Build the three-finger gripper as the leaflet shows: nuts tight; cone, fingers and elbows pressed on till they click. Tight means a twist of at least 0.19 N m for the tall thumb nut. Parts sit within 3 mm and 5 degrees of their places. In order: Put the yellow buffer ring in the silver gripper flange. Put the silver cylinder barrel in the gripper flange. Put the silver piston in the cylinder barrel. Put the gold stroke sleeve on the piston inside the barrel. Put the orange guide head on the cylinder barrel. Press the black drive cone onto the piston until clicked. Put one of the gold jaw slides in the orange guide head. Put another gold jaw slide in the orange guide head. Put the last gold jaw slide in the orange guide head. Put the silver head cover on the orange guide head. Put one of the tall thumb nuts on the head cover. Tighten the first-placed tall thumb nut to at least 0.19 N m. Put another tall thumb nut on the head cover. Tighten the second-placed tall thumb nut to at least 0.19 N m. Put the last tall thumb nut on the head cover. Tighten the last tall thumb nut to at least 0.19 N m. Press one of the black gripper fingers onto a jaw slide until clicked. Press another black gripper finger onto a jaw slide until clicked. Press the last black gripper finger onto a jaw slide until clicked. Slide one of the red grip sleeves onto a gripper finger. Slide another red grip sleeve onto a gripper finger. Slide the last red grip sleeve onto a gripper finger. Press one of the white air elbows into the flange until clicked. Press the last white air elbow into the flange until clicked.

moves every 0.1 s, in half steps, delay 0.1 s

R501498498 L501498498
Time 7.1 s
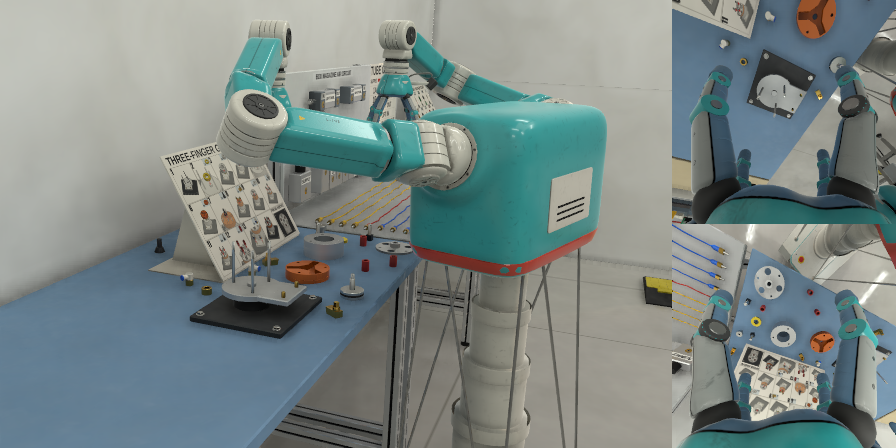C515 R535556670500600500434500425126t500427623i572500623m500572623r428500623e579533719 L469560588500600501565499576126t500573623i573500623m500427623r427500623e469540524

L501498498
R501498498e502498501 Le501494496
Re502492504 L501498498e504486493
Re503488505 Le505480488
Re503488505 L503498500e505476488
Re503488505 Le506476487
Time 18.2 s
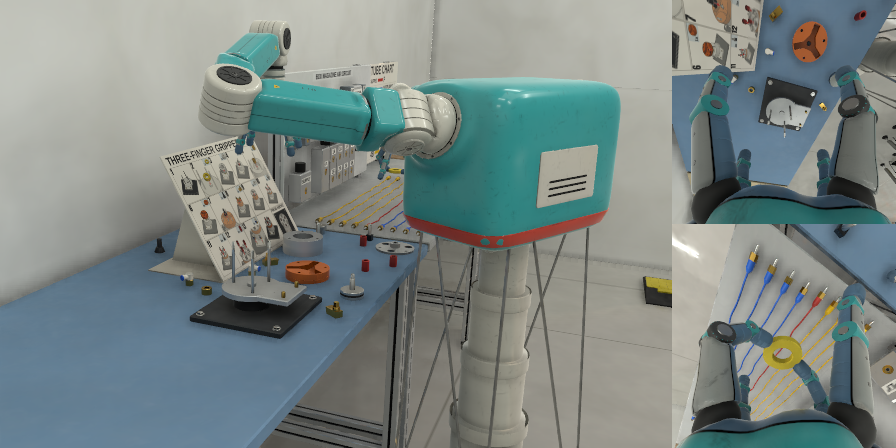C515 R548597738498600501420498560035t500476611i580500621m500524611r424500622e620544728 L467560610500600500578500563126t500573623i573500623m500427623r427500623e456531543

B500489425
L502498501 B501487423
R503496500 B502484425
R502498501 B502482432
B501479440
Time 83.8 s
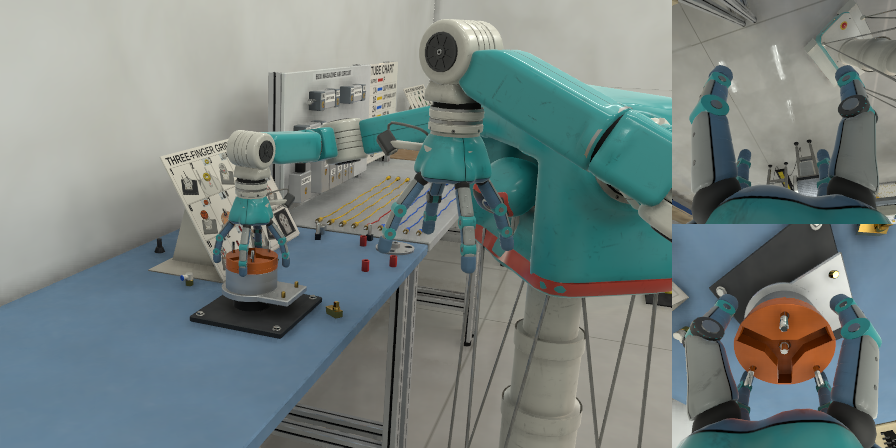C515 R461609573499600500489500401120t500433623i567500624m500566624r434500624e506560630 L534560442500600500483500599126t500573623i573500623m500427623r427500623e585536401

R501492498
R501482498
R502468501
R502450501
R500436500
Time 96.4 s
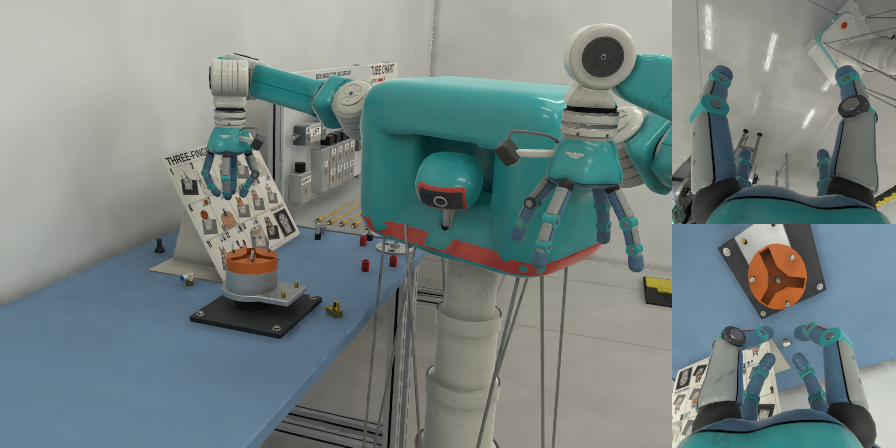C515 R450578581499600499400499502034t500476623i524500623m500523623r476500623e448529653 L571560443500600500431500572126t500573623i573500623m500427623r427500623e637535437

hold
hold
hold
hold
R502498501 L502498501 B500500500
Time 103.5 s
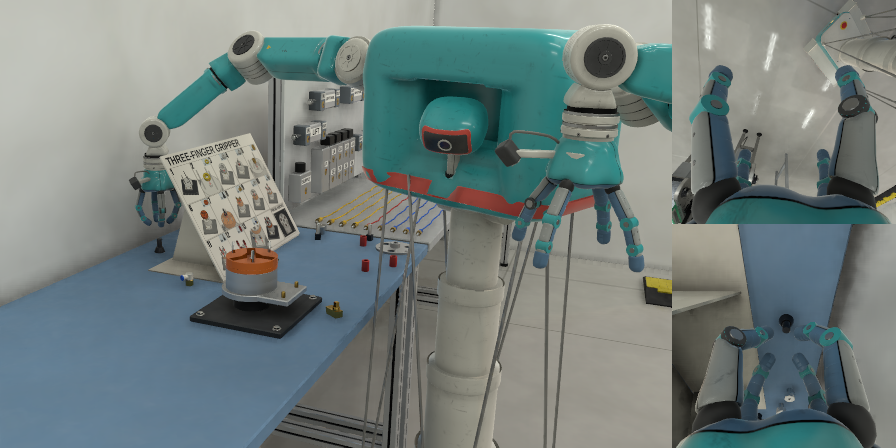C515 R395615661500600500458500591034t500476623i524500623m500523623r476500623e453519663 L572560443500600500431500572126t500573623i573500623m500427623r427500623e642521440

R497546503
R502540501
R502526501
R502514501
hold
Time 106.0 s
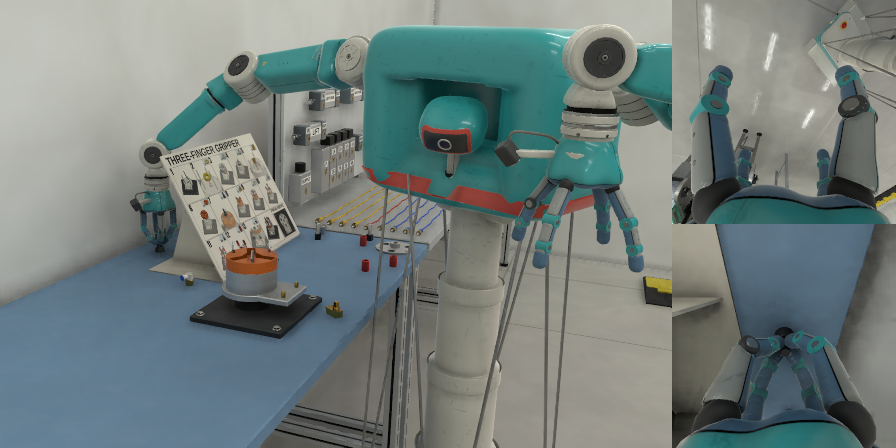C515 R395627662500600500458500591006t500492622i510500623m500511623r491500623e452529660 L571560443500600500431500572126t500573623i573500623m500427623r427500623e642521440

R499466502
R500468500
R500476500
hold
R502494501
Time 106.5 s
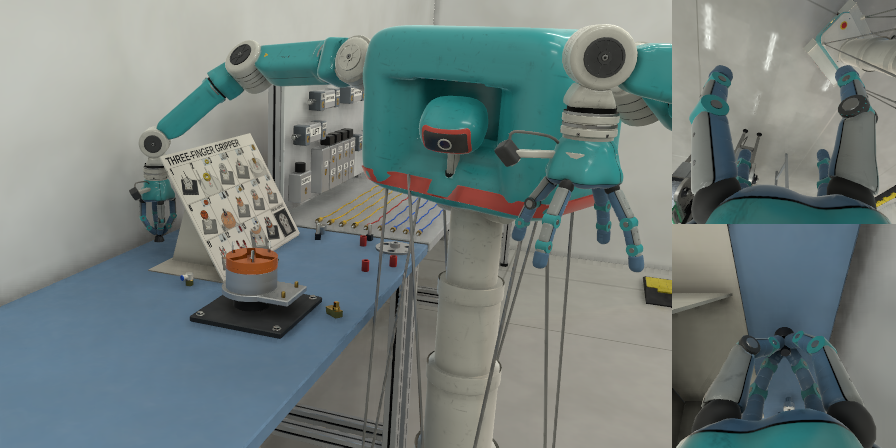C515 R395620662500600500458500591006t500492622i510500623m500511623r491500623e452523661 L572560443500600500431500572126t500573623i573500623m500427623r427500623e642521440

R502496501
hold
R498492496
R496482489
R492464475
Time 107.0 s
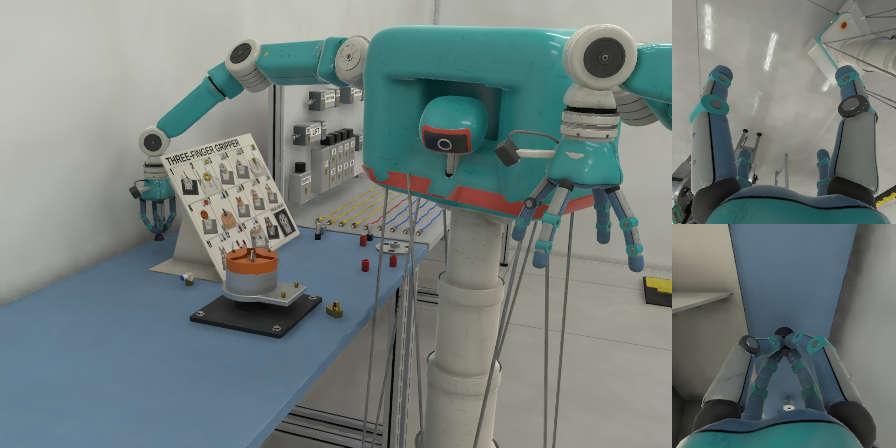C515 R394620662500600500458500591006t500492622i510500623m500511623r491500623e452523661 L572560443500600500431500572126t500573623i573500623m500427623r427500623e642521440

R488446455
R479440432500500503500
R471448411
R466458399
R467466392t500517489i473501479m501472478r526501480
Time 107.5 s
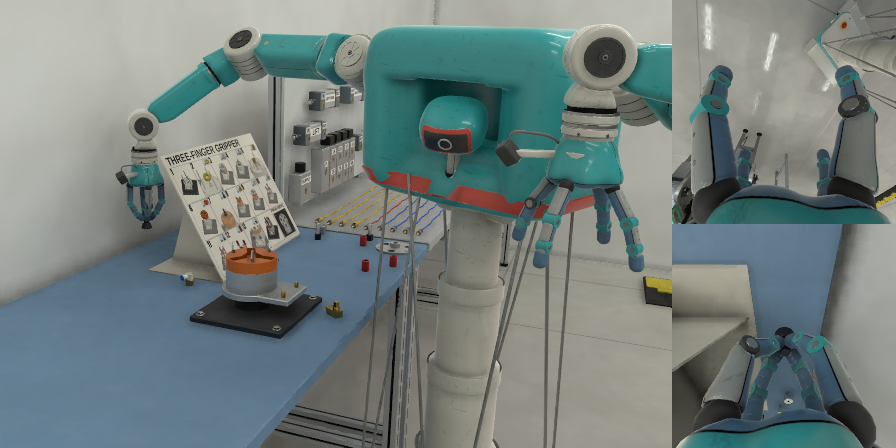C515 R390608647498600500458499591006t500492622i510500623m500511623r491500623e451516659 L572560443500600500431500572126t500573623i573500623m500427623r427500623e642521440

R471468390500498500500
R476468390500496500500
R491466392500486500500e474504454
R508464396502472501500e482490463
R534462405502452501500
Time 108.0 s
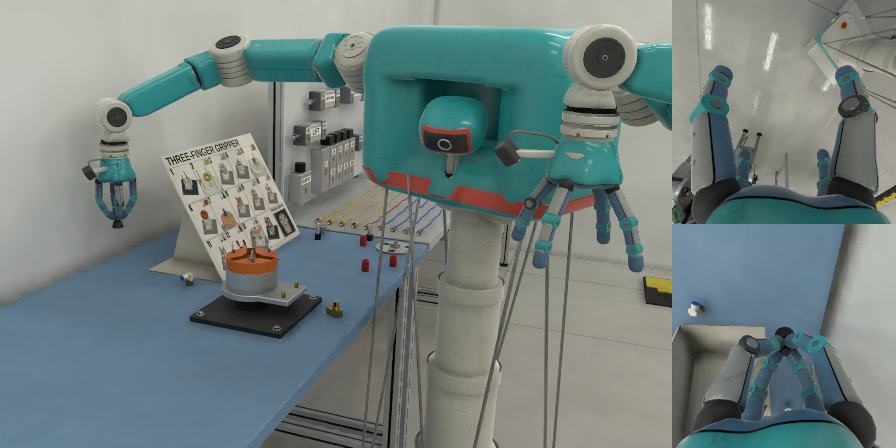C515 R383599615499600500452499588006t500492622i510500623m500511623r491500623e443519646 L571560443500600500431500572126t500573623i573500623m500427623r427500623e642521440

R565462424500428500500
R586462440500414500500
R591460447500410500500
R591464449498408499500
R591472452498406499500
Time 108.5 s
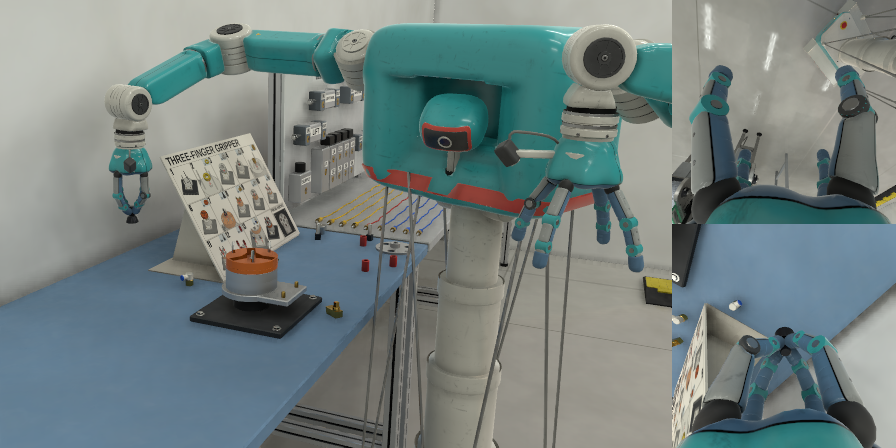C515 R402590596498600501406498535006t500492622i510500623m500511623r492500623e445511650 L572560443500600500431500572126t500573623i573500623m500427623r427500623e642520440

R591480459498408499500
R591488465498408499500
R590492469497408500500i472501479m501472478r525501480
R589494471496408502500i472501479m501472478r525501480e503490503
R590494472497408503500i472501479m501472478r525501481
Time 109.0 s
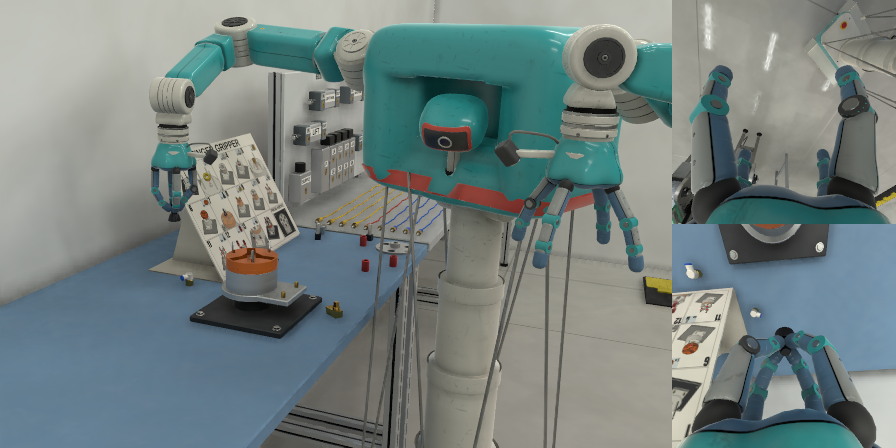C515 R427587585498600498413497451006t500492622i510500623m500511623r492500623e446509651 L571560443500600500431500572126t500573623i573500623m500427623r427500623e642521440

R591492471499410502500i472501479m501472478r525501481
R590494469497410503500i472501479m501472478r525501481
R590500469497408503500i472501479m502472479r525501482
R583514474497416503500t501516490i472501479m502472479r525501482
R571536476499428502500i472501479m502472479r525502482
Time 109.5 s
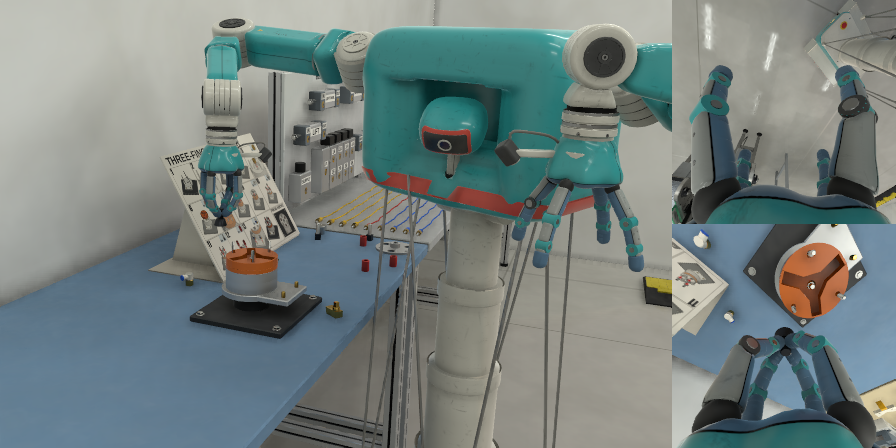C515 R448587577498600495472495404006t500492622i510500623m500511623r492500622e444511648 L571560443500600500431500572126t500573623i573500623m500427623r427500623e642521439

R553546482500448503500i472502479m502472479r525502482
R532536488500468503500i472502479m502472479r525502482
R517520496500484500500i472502479m502472479r525502482
Ri472502479m502472479r525502482
R503498500i472502479m502472479r525502482
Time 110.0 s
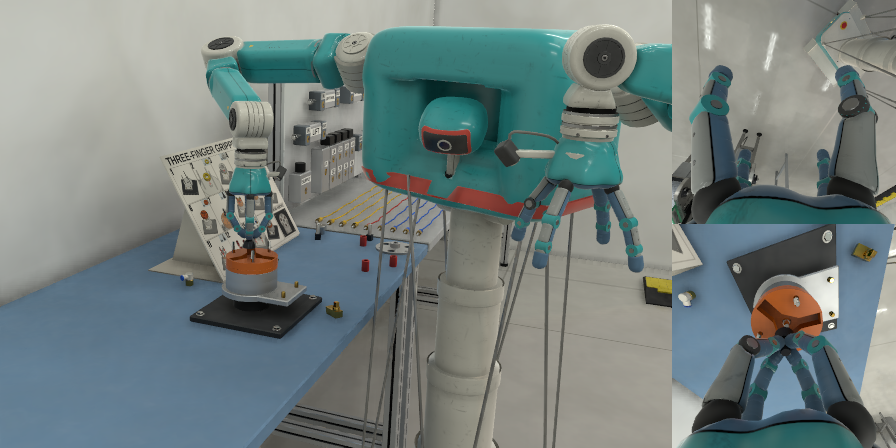C515 R461597573498600494516495401006t500492622i510500623m500511623r492500622e441521641 L571560443500600500431500572126t500573623i573500623m500427623r427500623e642521440

Rt501516490i472502479m502472479r525502482
R500496500t501516490i472502479m502472479r525502482
R500498500t501516490i472502479m502471479r525502482
R503504500503500500500t501516490i472502479m502471479r525502482
R504510498504500498500t501516490i472502479m502471479r525502482
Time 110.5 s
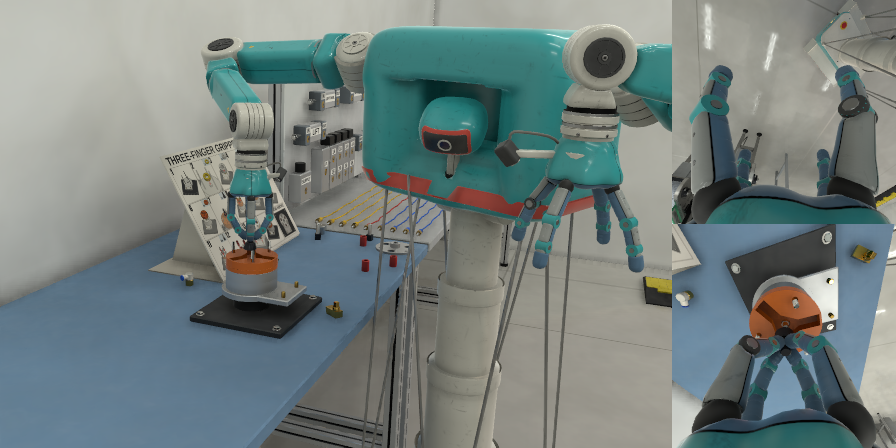C515 R461597573498600495515495401006t500492622i510500623m500511623r492500622e441522641 L571560443500600500431500572126t500573623i573500623m500427623r427500623e642521440

R503512500t501516490i472502479m502471478r525502482
R502512501t501516490i472502479m502471478r525502482
R502510501t501516490i472502478m502471478r525502482
R502506501t501516490i472502478m502471478r525502482
R500506500t501516490i472502478m503471478r525502482
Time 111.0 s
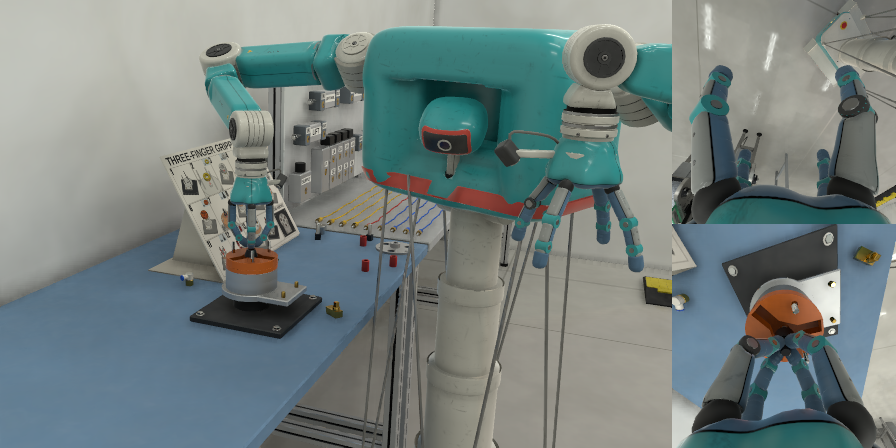C515 R461601573499600496515496401006t500492622i510500623m500511623r492500622e440524640 L571560443500600500431500572126t500573623i573500623m500427623r427500623e642521440

R500504500t501516490i472502478m503471478r525502482
Rt501516490i472502478m503471478r525502482
R500498500t501516490i472502478m503471478r525502482
Rt501516490i472502478m503471478r525502482
Rt501516490i472502479m503471478r524502483
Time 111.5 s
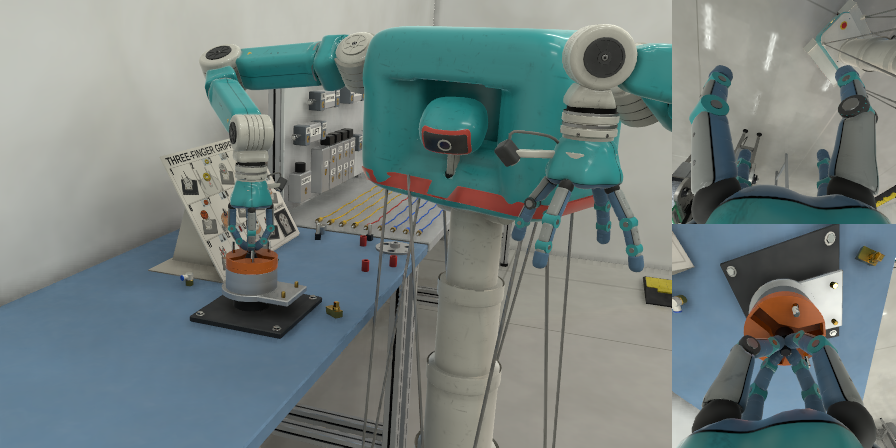C515 R461602573499600496515497401006t500492622i510500623m500511623r492500622e440525639 L571560443500600500431500572126t500573623i573500623m500427623r427500623e642521440

R500500500t501516490i472502479m503471478r524502483
R500504500t501516490i472502479m503471478r524502483
R500508500t501516490i472502479m503471478r524502483
R500508500t501516490i472502479m503471478r524502483
R502506501t501514491i474502479m503473478r522502484
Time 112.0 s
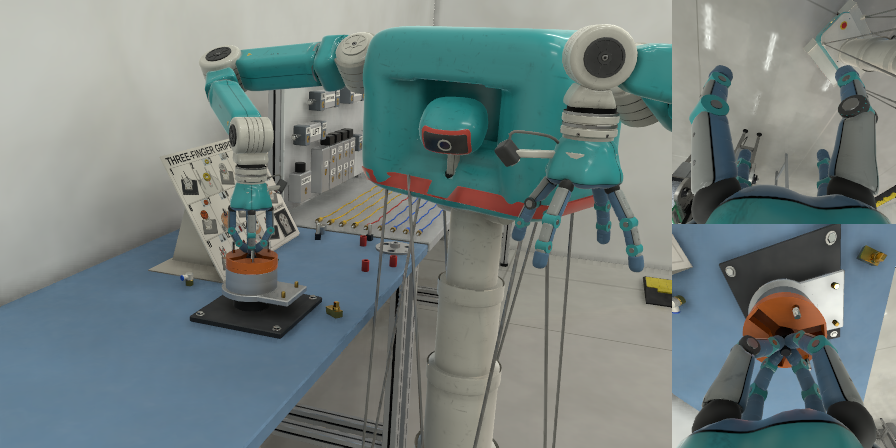C515 R461604573499600496515497401002t500493622i509500622m500509622r493500622e441526639 L572560443500600500431500572126t500573623i573500623m500427623r427500623e642521440

Rt500515489i475500481m500475481r524500481
hold
hold
R502504501t500508495i486500492m500486492r513500492
Rt500501500i499500500m500499500r501500500
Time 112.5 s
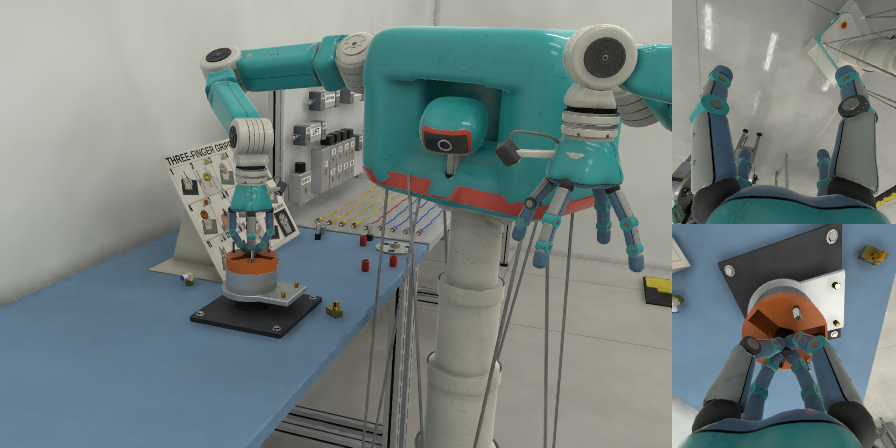C515 R461604573499600496515496401002t500494621i509500622m500509622r494500621e441526639 L572560443500600500431500572126t500573623i573500623m500427623r427500623e642521440

Rt500499500i501500500m500500499r499500500
Rt500498499i501500499m500501499r498500499
Rt500497499i501500499m500501499r497500499
Rt500493500i505500499m500505499r492500500
Rt500491501i506500500m500507500r491500501
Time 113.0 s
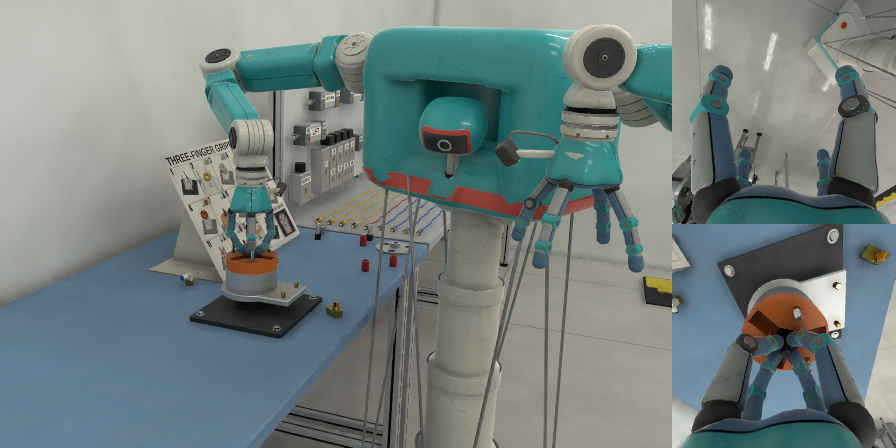C515 R461605573499600496515496401010t500490622i513500623m500513623r490500622e441527639 L571560443500600500431500572126t500573623i573500623m500427623r427500623e642521439

hold
Rt500497501i502500501m500505502
Rm500505502r498500501
R501492498m500505502e497490497
R501482498m500506502
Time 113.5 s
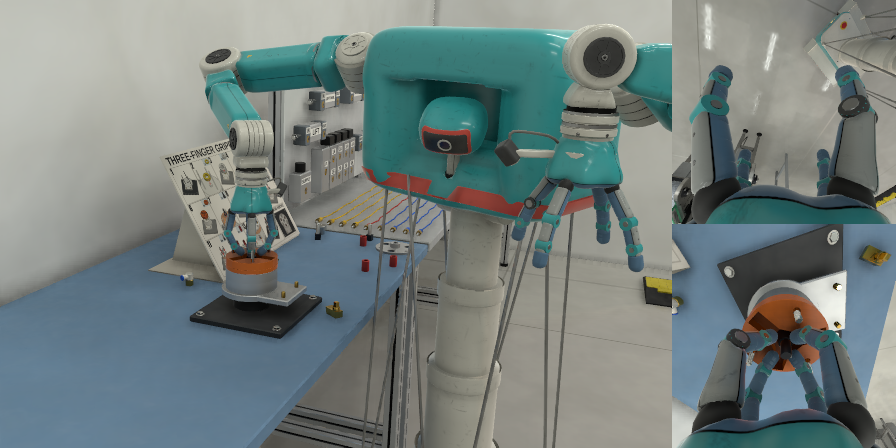C515 R461605573499600496515496401021t500481623i518500623m500516622r482500622e441527639 L571560443500600500431500572126t500573623i573500623m500427623r427500623e642521440

R501468498
R500458500
R500458503m500499500
R500468503
R500480500
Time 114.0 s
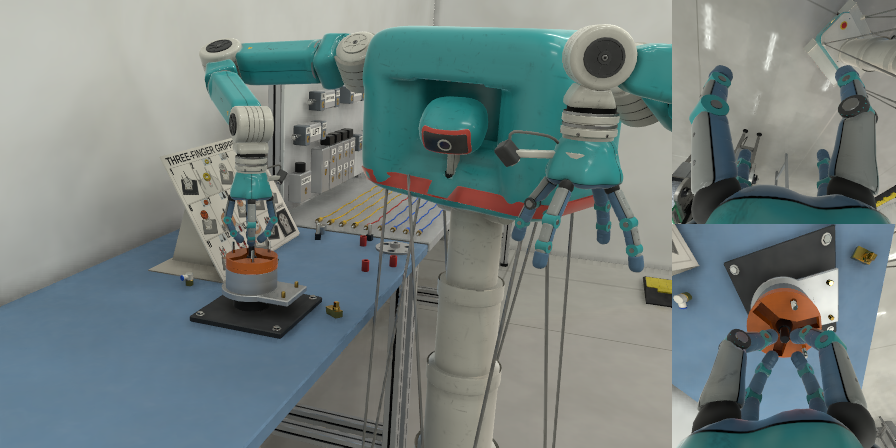C515 R461597573499600496515496401026t500481623i518500623m500521624r481500623e440520640 L571560443500600500431500572126t500573623i573500623m500427623r427500623e642521440

hold
Rm500499500
hold
hold
B500500498
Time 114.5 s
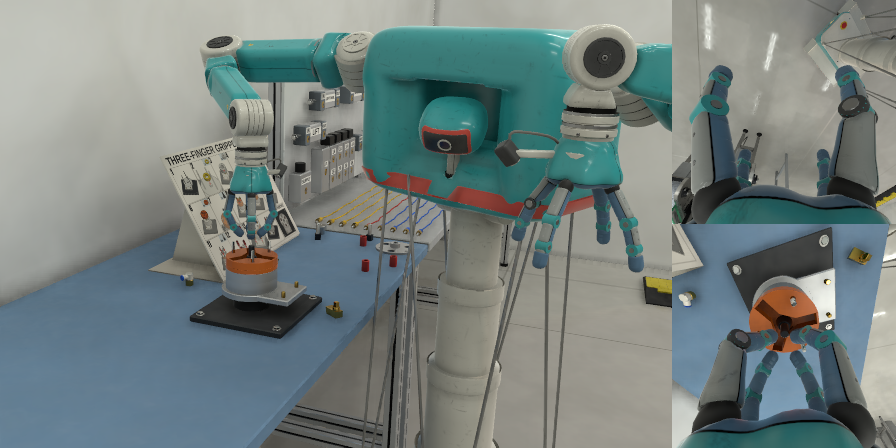C515 R461595572499600496515496401024t500481623i518500623m500519624r481500623e440520640 L571560443500600500431500572126t500573623i573500623m500427623r427500623e642521440

B500500491
B500500481
B500500470
R502496504 L500496503 B500499461
B500498453
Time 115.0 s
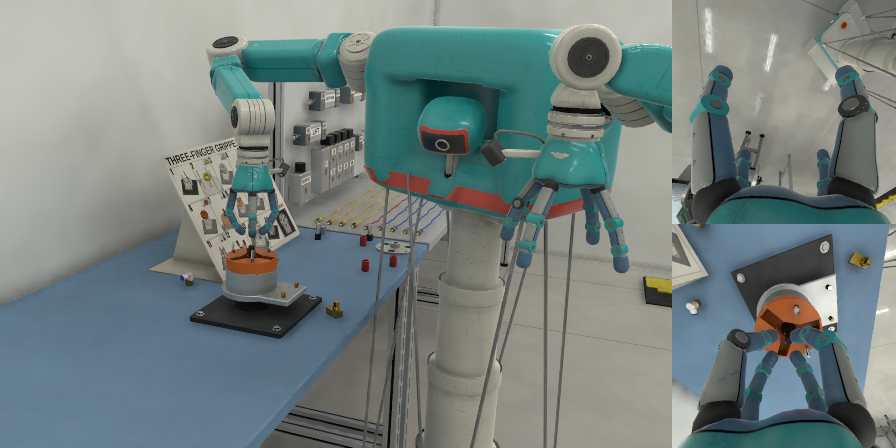C515 R462595577499600496511496401024t500481623i518500623m500519624r481500623e444520645 L566560442500600500434500575126t500573623i573500623m500427623r427500623e636521436

R499498502 B500497445
B500496438
L500496500 B500494432
R502498501 B500493427
L499498502 B500491422
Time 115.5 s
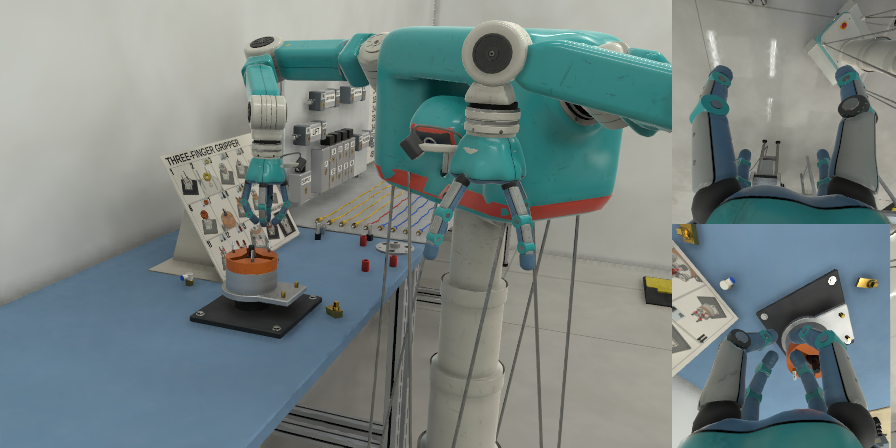C515 R468595600498600497488496401024t500481623i518500623m500519624r481500623e470520673 L538560445500600500453500588126t500573623i573500623m500427623r427500623e601521421

B501489420
B501487420
B501485420
B501483423
B500480427
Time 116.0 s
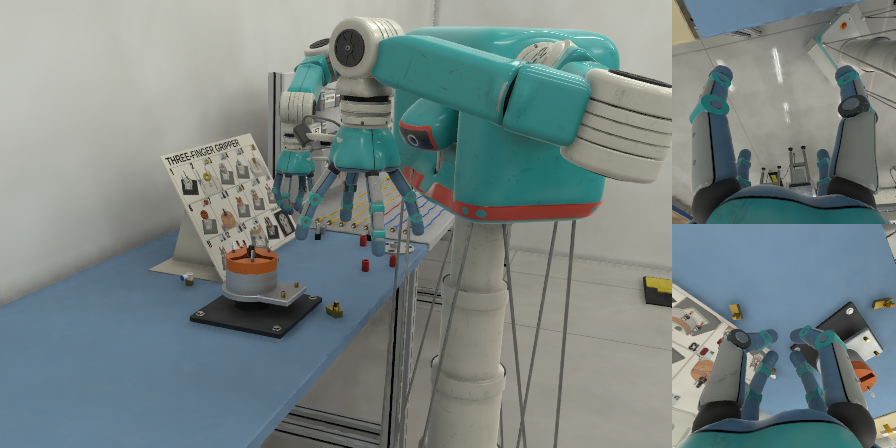C515 R483595627497600497458496409024t500481623i518500623m500519624r481500623e506520696 L503560457500600500482500598126t500573623i573500623m500427623r427500623e555521416

B500478432
R502496501 B499476434
B499474440
B499472445
R500498500 B499471452
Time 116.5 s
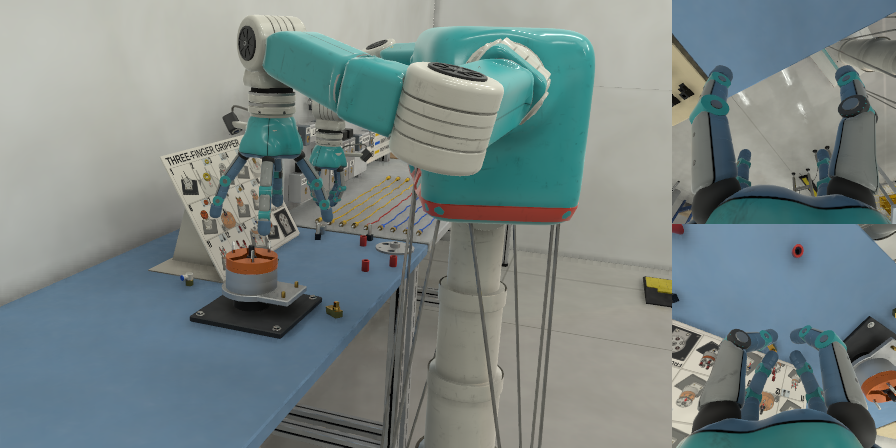C515 R500595644497600498436496423024t500481623i518500623m500519624r481500623e540520705 L476560475500600500507500600126t500573623i573500623m500427623r427500623e516521422

B498469464
B497467473
B497466477
B497465485
R500498500 L502496501
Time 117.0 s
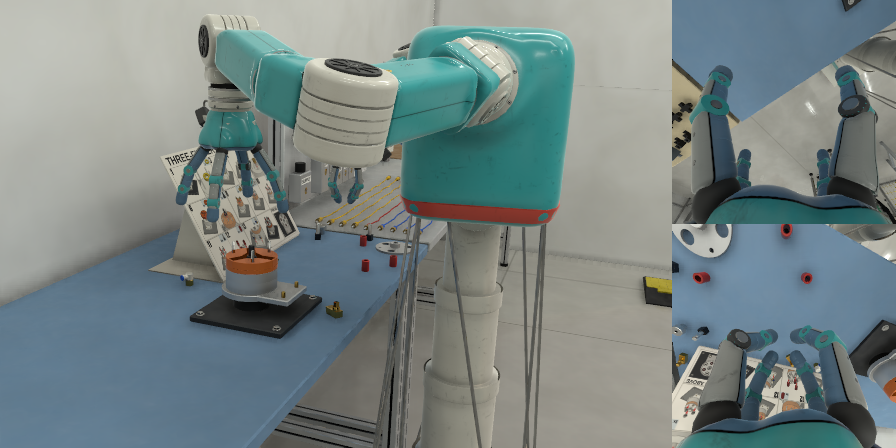C515 R508595651496600498428496431024t500481623i518500623m500519624r481500623e552520706 L465560486500600500519500598126t500573623i573500623m500427623r427500623e502521426

R498496499
hold
L504496498
hold
hold
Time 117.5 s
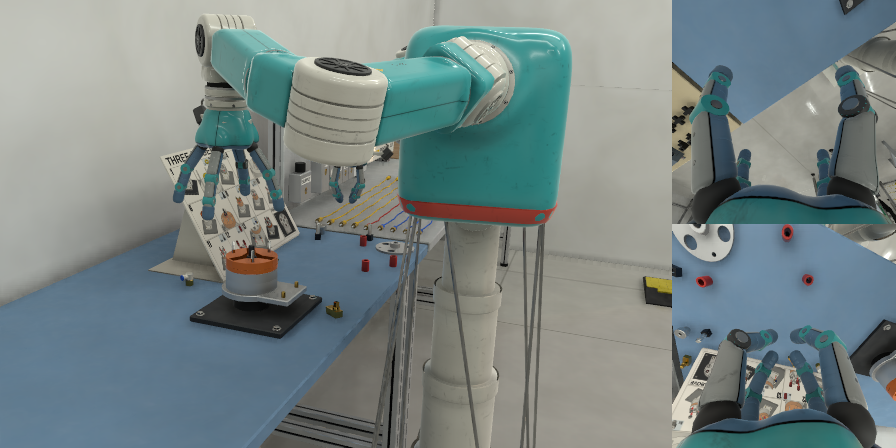C515 R508595651496600498427496431024t500481623i518500623m500519624r481500623e552520706 L464560486500600500520500598126t500573623i573500623m500427623r427500623e501521427

hold
hold
B499500502
B497500513
B489500524
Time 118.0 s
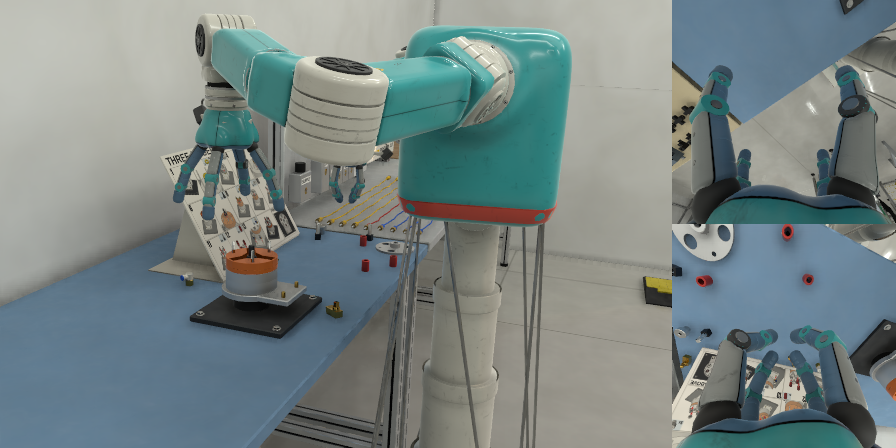C515 R505595650496600498429496430024t500481623i518500623m500519624r481500623e548520706 L465559484500600499518501598126t500573623i573500623m500427623r427500623e504521425

L507496498 B484500539
R510494498 B482502547
R501498498 L504498498 B482504557
B484504561
B488504555
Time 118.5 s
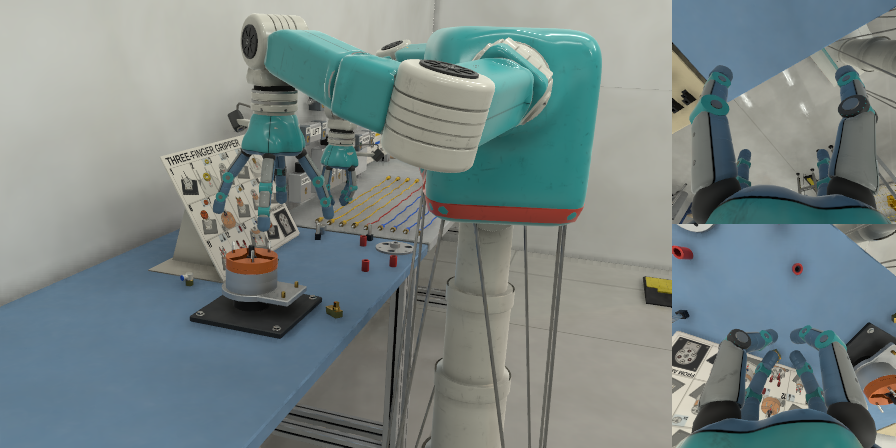C515 R502595642497600498438496421024t500481623i518500623m500519624r481500623e537520703 L483560472500600500505500600126t500573623i573500623m500427623r427500623e528521419

B493506538
hold
hold
R499498502 L496498502
hold
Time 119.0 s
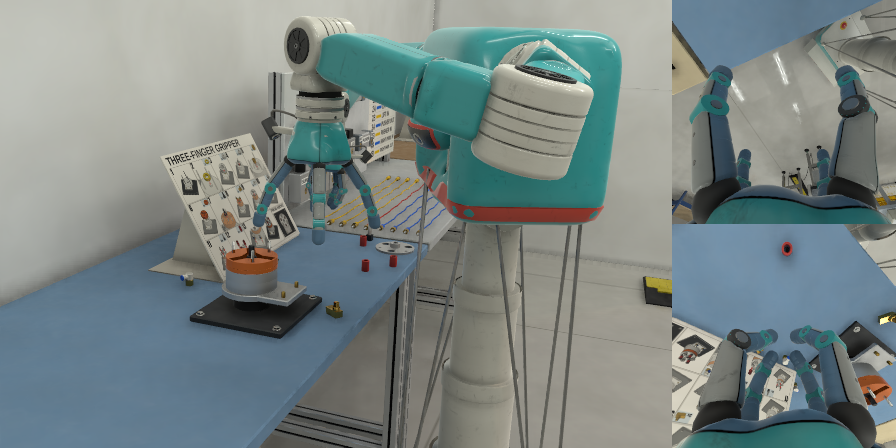C515 R496596634497600498447497415024t500481623i518500623m500519624r481500623e525520699 L495560464500600500494500600126t500573623i573500623m500427623r427500623e547521416

hold
hold
L498498499
hold
L503496500
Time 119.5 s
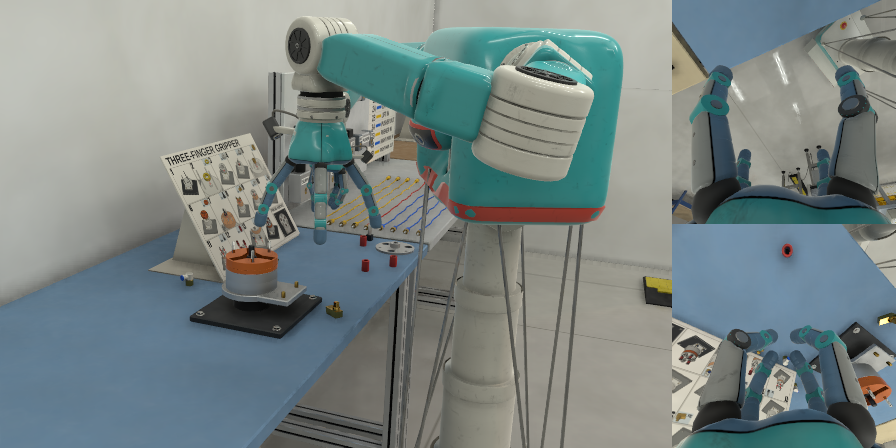C515 R497596635497600498447496415024t500481623i518500623m500519624r481500623e525520699 L496560464500600500494500600126t500573623i573500623m500427623r427500623e547521416

R503496500
R500498500 B499500502
B492500514
B483500532
L510496501 B476499550
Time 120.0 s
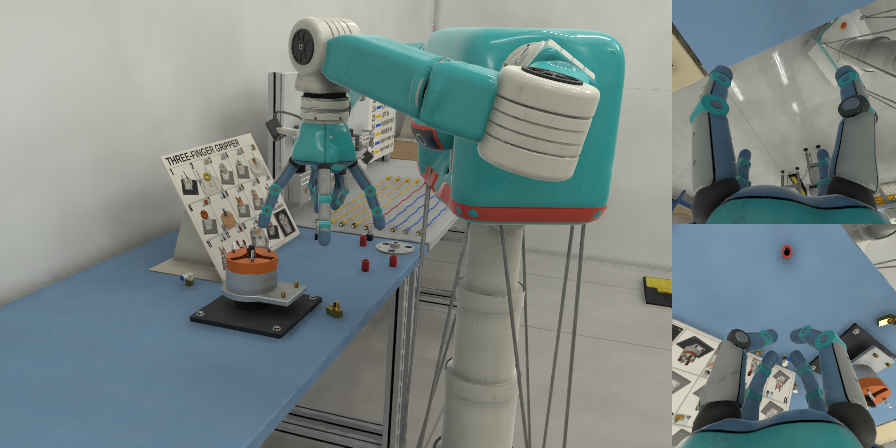C515 R498596634497600498448496414024t500481623i518500623m500519624r481500623e527520699 L500560463500600500493500600126t500573623i573500623m500427623r427500623e555521416

R507496498 B473499564
R500498497 L501498498 B475500562
L497498497 B482501552
B492501534
L496498502
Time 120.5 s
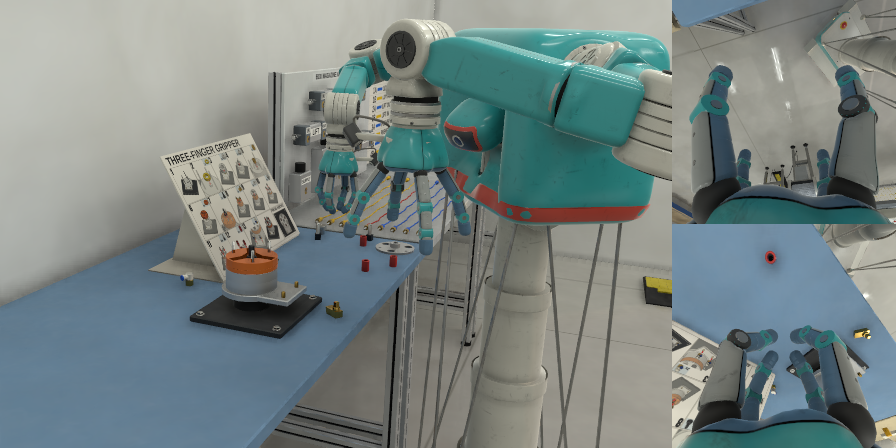C515 R502595625497600497460496408024t500481623i518500623m500519624r481500623e520520693 L526560456500600500480500598126t500573623i573500623m500427623r427500623e584521415

hold
R500496503
R507494504 L506494502
hold
hold
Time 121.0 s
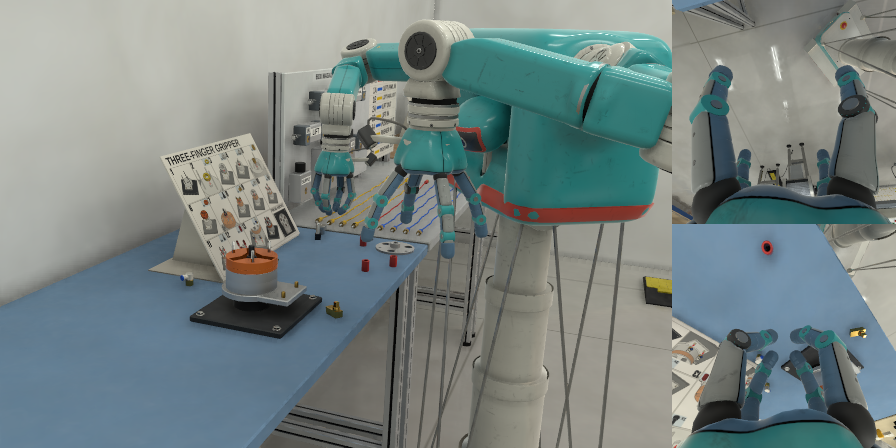C515 R500595623497600497463496407024t500481623i518500623m500519624r481500623e517520691 L530560454500600500477500597126t500573623i573500623m500427623r427500623e588521416

hold
hold
hold
R492498506500510500500t500494500i506500500m500506500r494500500 B500500500
R478502513500524500500t500487500i513500500m500512500r488500500 L500498500
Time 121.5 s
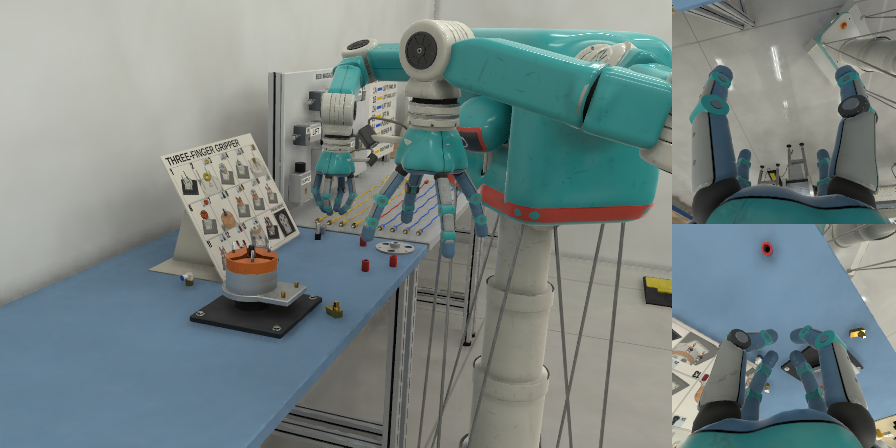C515 R500596623497600497462496407025t500481623i519500623m500519624r481500623e518520691 L530560454500600500477500597126t500573623i573500623m500427623r427500623e588521416

R461508524500548497500t500489500
R444516534500568497500
R428532544500586497500
R418548549501596496500
R416564549503600497500r499500500
